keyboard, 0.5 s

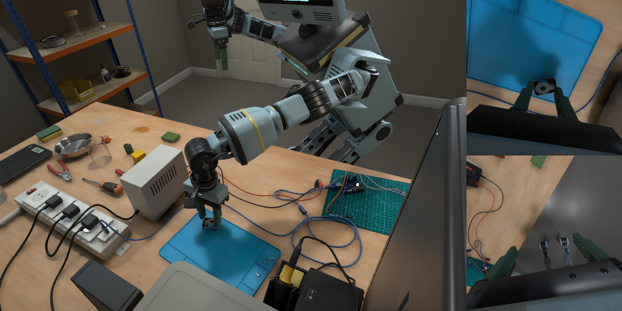R -79 348 1001, 0 100 0, -26 0 97, 110. L -126 607 501, -4 100 -7, -86 0 52, 42. Camera 649, -6 62 78, 99 10 0

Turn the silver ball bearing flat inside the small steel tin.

L> d1 f1 i1 q15
